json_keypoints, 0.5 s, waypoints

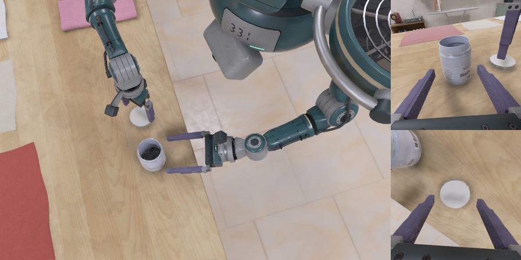R 290 -221 55, 0 0 -100, -11 -99 0, 80. L 362 -72 58, 47 -85 -26, -88 -48 0, 80. Camera 577 110 968, -32 -16 -93, -47 88 1
{"right": {"points": [290.4, -220.4, 174.7, 295.8, -171.0, 54.5, 284.9, -270.4, 54.8]}, "left": {"points": [305.8, 29.6, 88.4, 318.0, -96.2, 57.8, 405.5, -47.9, 57.6]}}

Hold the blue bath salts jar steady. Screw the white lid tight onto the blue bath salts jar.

{"right": {"points": [290.1, -217.1, 158.3, 295.7, -167.8, 38.2, 284.5, -267.2, 38.5]}, "left": {"points": [316.7, 7.0, 79.9, 329.1, -118.7, 49.1, 416.6, -70.4, 49.0]}}
